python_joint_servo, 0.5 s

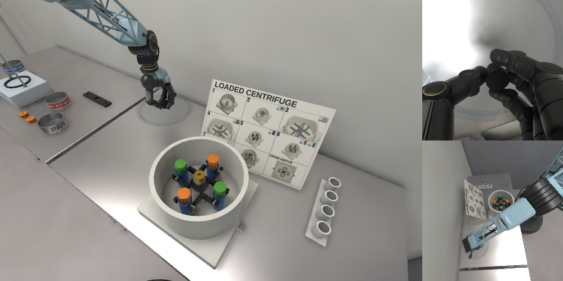R joints 3 62 -16 73 14 44 39, 878 -197 89, 5 -9 -99, 51 -86 10, 20, tips 0 -18 175, 30 5 174, 0 26 180, -30 5 174. Torso joints 580. Camera 111 -277 640, 66 -13 -74, -18 -98 1
arm.servo_j([0.051, 1.076, -0.283, 1.266, 0.246, 0.763, 0.685])
arm.gripper.move(0.020)
arm.move_thumb(0.000, -0.018, 0.175)
arm.move_index(0.030, 0.005, 0.174)
arm.move_middle(0.000, 0.026, 0.180)
arm.move_ring(-0.030, 0.005, 0.174)
torso.move(0.580)

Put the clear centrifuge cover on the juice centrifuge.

arm.servo_j([0.041, 0.936, -0.301, 1.381, 0.228, 0.782, 0.668])
arm.gripper.move(0.006)
arm.move_thumb(0.000, -0.009, 0.172)
arm.move_index(0.030, 0.008, 0.175)
arm.move_middle(0.000, 0.006, 0.174)
arm.move_ring(-0.030, 0.009, 0.176)
